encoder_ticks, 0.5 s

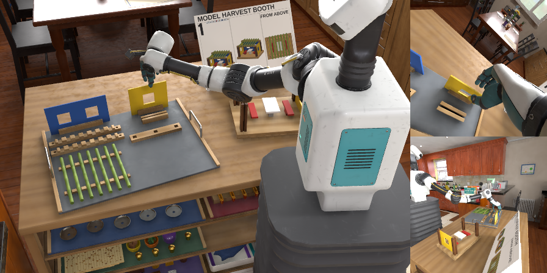R joints 34 43 55 10 -68 48, 482 -687 144, 5 2 -100, 39 -92 0, 27, tips 15 26 124, 21 68 125, 4 67 125, -12 68 122, -28 70 109. Torso joints 455. Base. Camera 294 766 1076, -1 -77 -64, -100 2 -2
2436,2542,2674,2161,1273,2599,27,15,26,124,21,68,125,4,67,125,-12,68,122,-28,70,109,455,0,0,2048

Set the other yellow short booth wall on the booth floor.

2428,2538,2658,2171,1304,2580,27,15,26,124,21,68,125,4,68,125,-12,68,122,-28,69,109,455,0,0,2048
